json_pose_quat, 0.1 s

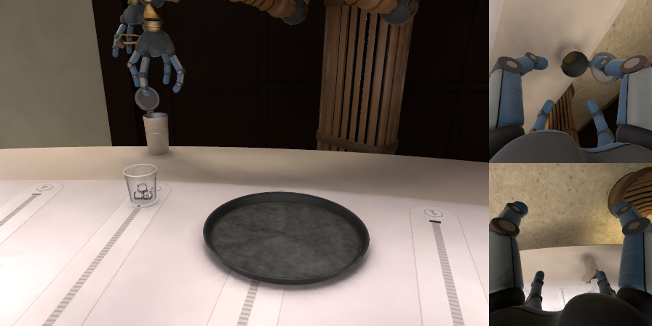R 662 -578 1319, 0 0 -100, 0 100 0, 195, tips 0 -110 179, 109 0 179, 0 109 179, -109 0 179. L 787 -225 1235, -4 -15 -99, 56 -82 10, 120, tips 0 70 179, 70 0 179, 0 -69 178, -70 0 179. Camera 1405 945 1442, -61 -71 -36, -75 66 -1
{"right": {"position": [0.662, -0.578, 1.319], "rotation": [0.001, 0.000, -1.000, 0.000], "gripper": 0.195, "thumb": [0.000, -0.110, 0.179], "index": [0.109, 0.000, 0.179], "middle": [0.000, 0.109, 0.179], "ring": [-0.109, 0.000, 0.179]}, "left": {"position": [0.787, -0.225, 1.235], "rotation": [0.065, 0.953, 0.293, -0.040], "gripper": 0.120, "thumb": [0.000, 0.070, 0.179], "index": [0.070, 0.000, 0.179], "middle": [0.000, -0.069, 0.178], "ring": [-0.070, 0.000, 0.179]}}

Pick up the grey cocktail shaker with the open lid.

{"right": {"position": [0.661, -0.577, 1.319]}, "left": {"position": [0.791, -0.238, 1.222], "rotation": [0.075, 0.945, 0.317, -0.038], "middle": [0.000, -0.070, 0.178]}}
